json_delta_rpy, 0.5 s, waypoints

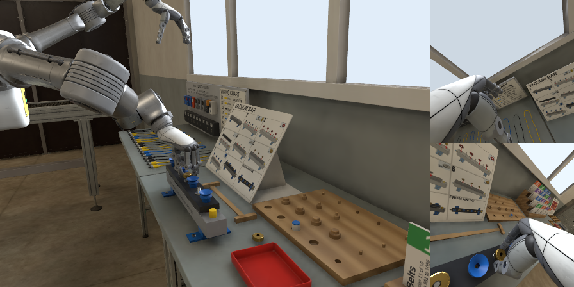R 497 -417 98, 0 0 -100, 48 -88 0, 13, tips 15 31 134, 16 73 136, 7 47 80, -11 44 71. L 674 -30 506, 0 0 -100, -100 0 0, 104, tips 9 10 133, 25 -112 135, 6 -113 135, -11 -113 131. Camera 85 -1242 415, 51 82 -24, 84 -54 -5

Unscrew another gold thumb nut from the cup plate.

{"right": {"position": {"x": -0.2, "y": -0.8, "z": -0.6}, "rotation": {"roll": 0.0, "pitch": -0.1, "yaw": 31.0}, "grip": 0.00, "thumb": {"thumb_x": 0.7, "thumb_y": 12.0, "thumb_z": -3.3}, "index": {"index_x": 1.4, "index_y": -12.1, "index_z": -3.3}, "middle": {"middle_x": 0.1, "middle_y": 0.1, "middle_z": -5.3}, "ring": {"ring_x": 0.0, "ring_y": 0.1, "ring_z": -4.8}}, "left": {"position": {"x": -0.2, "y": -0.1, "z": 0.1}}}
